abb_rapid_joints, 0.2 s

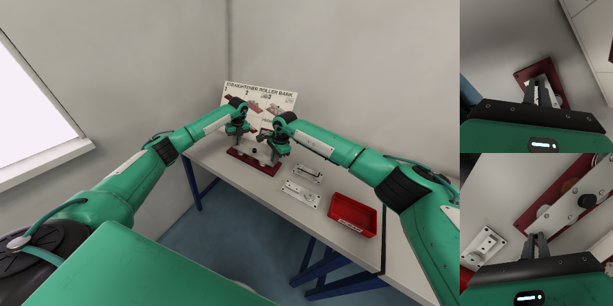R joints 81 7 -86 66 -100 89 -73, 682 26 56, 0 0 -100, 75 66 0, 9. L joints 67 26 -57 67 -119 101 71, 739 234 56, 1 1 -100, 63 -77 0, 8. Torso joints 641. Base. Camera 135 32 577, 68 27 -68, 37 -93 0
T_ROB_R: MoveAbsJ [80.7,7.2,-85.8,65.7,-99.9,88.6,-73.1], vmax, fine, tool0;
T_ROB_R: g_MoveTo 8.7;
T_ROB_L: MoveAbsJ [67.0,25.8,-56.8,66.5,-119.3,100.8,71.0], vmax, fine, tool0;
T_ROB_L: g_MoveTo 8.2;
Set_torso [640.7];
Set_base [0.0,0.0,0.0];

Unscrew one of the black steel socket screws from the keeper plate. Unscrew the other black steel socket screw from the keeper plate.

T_ROB_R: MoveAbsJ [81.4,7.1,-86.9,65.6,-98.3,87.8,-102.5], vmax, fine, tool0;
T_ROB_R: g_MoveTo 0.0;
T_ROB_L: MoveAbsJ [65.6,24.7,-53.5,66.1,-121.7,102.2,99.4], vmax, fine, tool0;
T_ROB_L: g_MoveTo 0.2;
Set_base [0.0,0.1,0.0];
